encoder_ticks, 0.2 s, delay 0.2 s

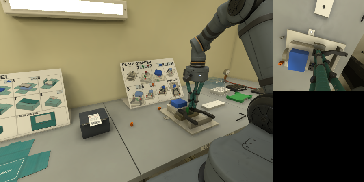R joints 80 -65 24 99 -19 67 -4, 437 -251 916, 0 0 -100, -49 -87 0, 8. Torso joints 684. Base. Camera -20 238 1222, 88 -34 -34, -38 -93 -4
2959,1311,2323,3173,1837,2811,1998,8,684,0,0,2048

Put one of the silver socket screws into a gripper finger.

2958,1311,2319,3177,1836,2809,2639,0,683,0,0,2048
